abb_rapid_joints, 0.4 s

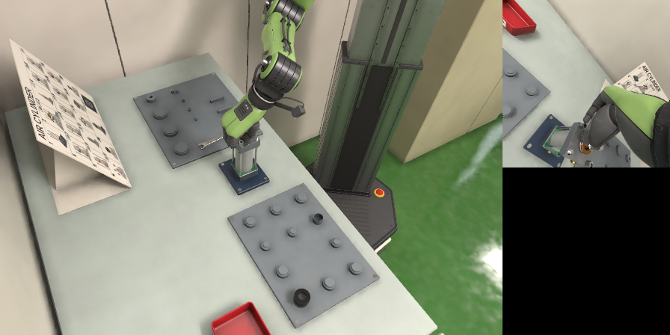R joints 2 30 100 -96 49, 408 -411 160, -30 -2 -95, 57 -81 -16, 8, tips 15 30 124, 15 63 125, 6 43 74, -10 40 66. Torso joints 945. Base. Camera 1085 -334 881, -64 -5 -77, -11 99 3
MoveAbsJ [2.4,30.3,99.9,-96.0,49.4], vmax, fine, tool0;
g_MoveTo 8.0;
Set_thumb [15.1,30.4,124.0];
Set_index [15.1,63.4,125.2];
Set_middle [5.9,43.5,74.0];
Set_ring [-9.7,40.1,65.9];
Set_torso [945.0];
Set_base [0.0,0.0,0.0];

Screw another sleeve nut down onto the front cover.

MoveAbsJ [1.0,30.5,101.0,-92.9,43.0], vmax, fine, tool0;
g_MoveTo 1.8;
Set_thumb [15.2,35.8,123.2];
Set_index [16.0,57.5,124.4];
Set_middle [5.8,43.5,73.6];
Set_ring [-9.7,39.9,65.9];
